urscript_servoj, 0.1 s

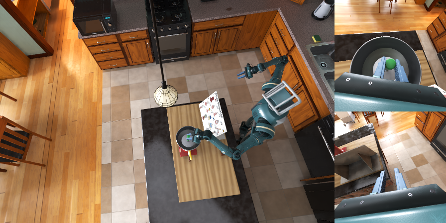R joints 56 98 -23 143 -85 65 35, 363 -266 1271, 69 26 -67, 35 -94 -1, 24. L joints 92 59 -54 71 -114 84 13, 612 490 1324, 68 10 -73, 14 -99 -1, 24. Torso joints 510. Base. Camera 504 941 2900, 21 -35 -91, -92 -37 -7
servoj([0.9812, 1.7071, -0.3929, 2.5045, -1.4812, 1.1356, 0.6059]) # right
rq_move(198) # right
servoj([1.6099, 1.0211, -0.9434, 1.2337, -1.9977, 1.4682, 0.2277]) # left
rq_move(199) # left
set_torso([0.510])
set_base([0.000, 0.000, 0.0000])

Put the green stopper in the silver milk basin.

servoj([0.9812, 1.7079, -0.3936, 2.5045, -1.4812, 1.1347, 0.6055]) # right
servoj([1.5864, 1.0331, -0.9431, 1.2509, -1.9929, 1.4499, 0.2364]) # left
rq_move(254) # left
set_base([0.000, 0.000, -0.0002])
